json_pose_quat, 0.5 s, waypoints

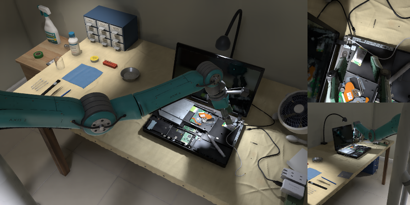R 981 -567 93, 22 -41 -88, -95 -31 -9, 49. Camera 226 -651 878, 61 34 -71, 49 -87 0
{"arm": {"position": [0.981, -0.567, 0.093], "rotation": [0.104, 0.781, -0.576, 0.216], "gripper": 0.049}}

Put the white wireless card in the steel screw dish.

{"arm": {"position": [0.994, -0.574, 0.039], "rotation": [0.158, 0.790, -0.543, 0.236]}}
